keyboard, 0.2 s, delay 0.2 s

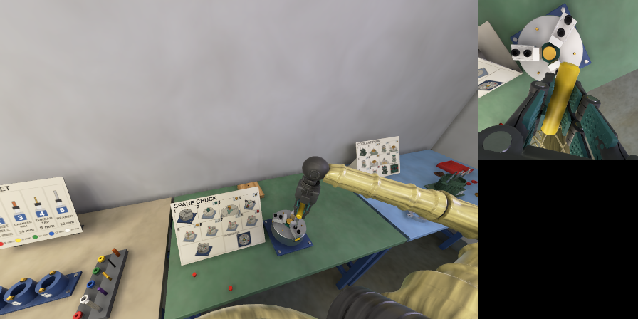R 269 579 450, 0 100 -1, 87 0 -50, 20. Base. Camera 834, 0 57 82, 100 0 0

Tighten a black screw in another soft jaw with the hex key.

> w1 e12 x20
